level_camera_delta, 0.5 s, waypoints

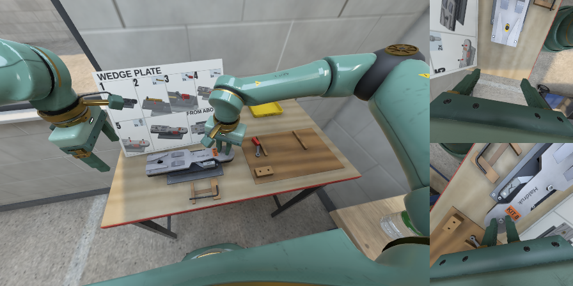R 30 398 281, 0 100 0, -93 0 36, 18. L -281 313 216, 0 100 0, 17 0 -98, 88. Base. Head -10 52. Camera 480, 0 79 62, 100 0 0

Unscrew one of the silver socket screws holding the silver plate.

R500499500500635500500 L500500500 B500500500 E500499
